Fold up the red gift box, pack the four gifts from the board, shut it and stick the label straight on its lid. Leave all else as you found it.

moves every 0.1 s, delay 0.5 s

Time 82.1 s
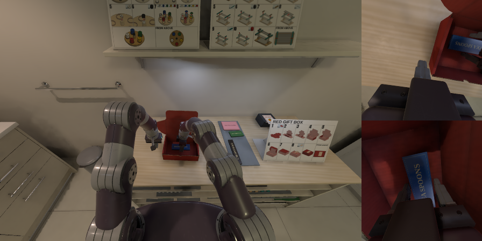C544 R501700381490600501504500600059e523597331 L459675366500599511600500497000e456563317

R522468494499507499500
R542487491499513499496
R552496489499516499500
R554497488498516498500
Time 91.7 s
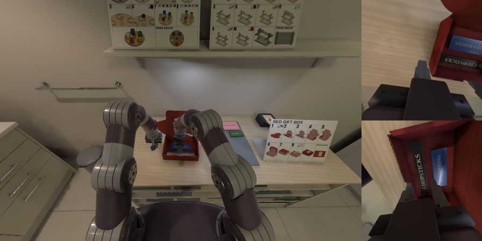C544 R499677364500600500504500600045e520572317 L459675366500599510600500497000e456563317

B502449499
B502442499
B502438499
B502435499
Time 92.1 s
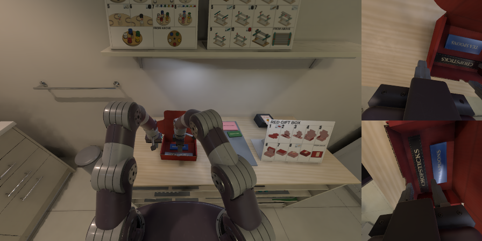C544 R500677365501600500504500600045e520572317 L460675366501599511600500497000e457563317

B502434499
B502435499
B502438499
B502443499
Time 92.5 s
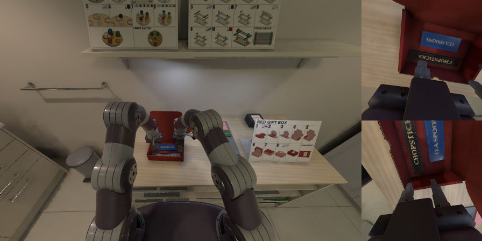C544 R499677364500600500504500600045e521572317 L459675366500599511600500497000e457563317

B502450499
B501458499
B501468499
B501479499
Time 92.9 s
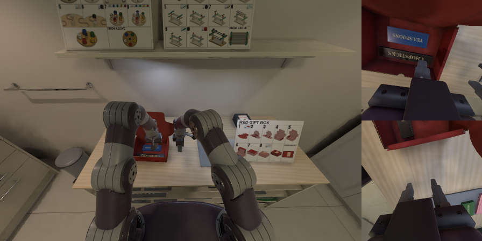C544 R499677364500600500504500600045e516572317 L459675366500599511600500497000e452563317

B500491500
R497499499
hold
hold
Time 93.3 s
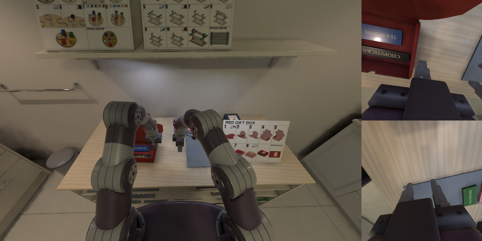C544 R498677364500600500504500600045e517572317 L458675366500599510600500497000e453563317

hold
hold
hold
hold
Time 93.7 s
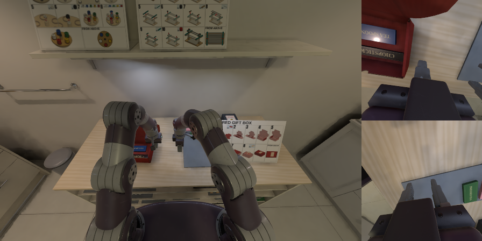C544 R499677364500600500504500600045e520572317 L459675366500599511600500497000e456563317

R500499499500522500500
R500499499500544500500
R501499499500552500500
R503499501501549500460 L504499500
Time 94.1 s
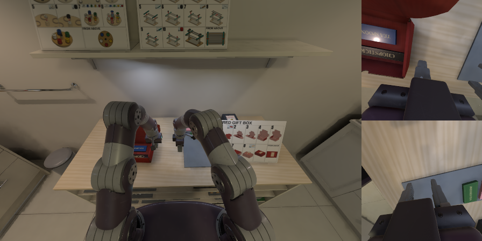C544 R499677364500600500504500600045e520572317 L459675366500599511600500497000e456563317

R515499513504536502460 L518499502504500500500
R528498526508522503475 L534499505507500500500
R534497532510515503500 L541500511508499500500
R535497533511513503500 L540501516508499500500
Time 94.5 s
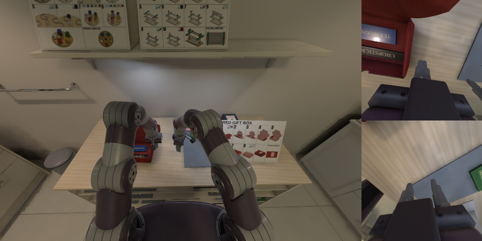C544 R499677364500600500545500590045e520572317 L459675366500599511600500497000e456563317

R534498534511513502500 L534502521508500500500
R532499535511513502500 L528503526509500499500
R530501536511513502500 L520504533509500499500
R529502537511513502500 L514504539509500499500
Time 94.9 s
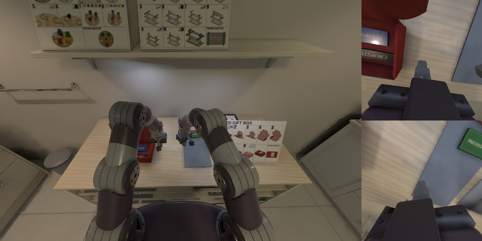C544 R505677370499600506580497560000e524572318 L466675368500599516600500497000e461563317

R529502538511513502500 L509504542509499500500
R528503539511513502500 L505505542509499500500
R527505539511514502500 L503504543509500500500
R526506540511514502500 L503504544509500500500
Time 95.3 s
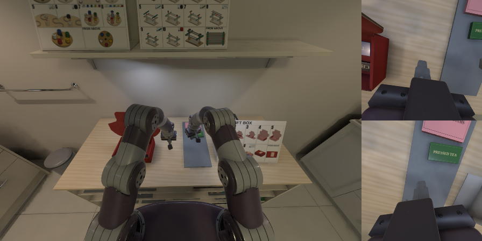C544 R521676387498597523592493540000e532574322 L482676379500596529600501499000e469567318

R526507539511513502500 L503507543510500500500
R525509539512513502500 L503511541510499499500
R523513538512513502500 L502514539509499499500
R522517537511514502500 L502517538509500500500
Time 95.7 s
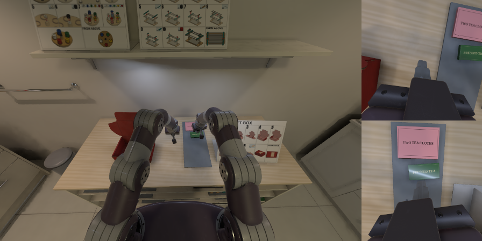C544 R533678404500593537598492519000e538580327 L486679397500592540600500500000e472577324

R519522536511514502500 L503521537510500500500
R515524532511512501500 L503522533510499500500
R509515518508507500500 L500514519
L499504506503500500500
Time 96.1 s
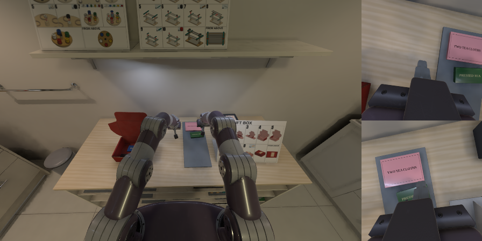C544 R544682421506586550600495497000e543592332 L488683415500586551600500500000e473590330

hold
R499498498
R500499499500500500500
hold
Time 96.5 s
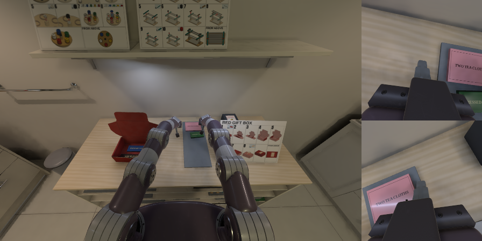C544 R552692435514579559598499478000e545615336 L490692429499580560600500501000e473613334

hold
hold
hold
R499498497 L499498497
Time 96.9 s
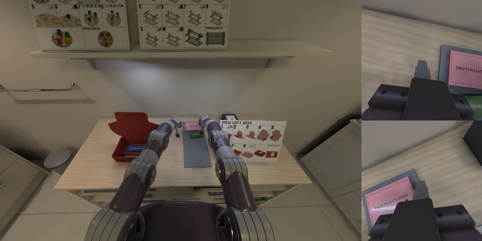C544 R552692436515578561597500477000e545618337 L489692431500579561600500501000e473617334

R499498496 L499498497
R499498497
L500498497
hold
hold
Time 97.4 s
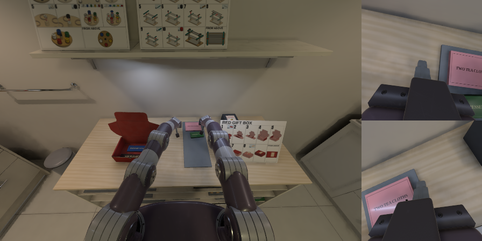C544 R552692436515578561597500477000e545619336 L489692430500579562600500501000e473617334

R497505497 L499507496
R495511497 L499513494500499500500
R494511498500499500500 L500512495
R493506498 L501506497
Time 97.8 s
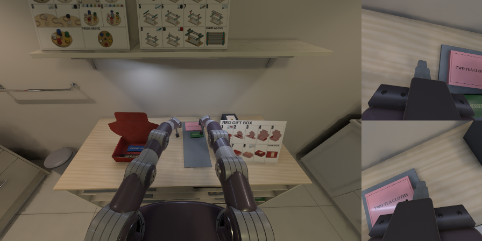C544 R552692435515578561597500477000e545618336 L489692430500579562600500501000e473616334

R489502497501498500500 L501501498
R485499498501496500500
R482498498500492500500
R480499498500488500500
